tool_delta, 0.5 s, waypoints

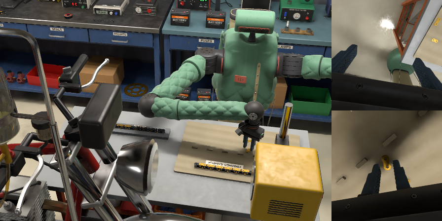R 374 1306 1437, 0 100 0, -78 0 63, 25. L 809 1063 1406, 0 100 0, -99 0 12, 110. Base. Camera 1342, -1 60 80, 100 1 0

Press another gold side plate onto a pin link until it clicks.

R501499513500500501500 L500500500 B500500500
